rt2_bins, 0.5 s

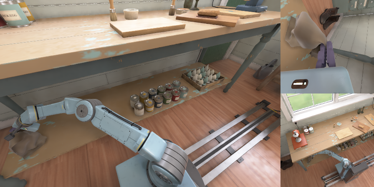R 574 673 453, 13 86 -49, 8 49 87, 3. Base. Camera 14 149 1016, 64 -31 -70, -43 -90 0

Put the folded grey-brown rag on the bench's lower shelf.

0 132 100 74 74 136 135 254 128 128 128
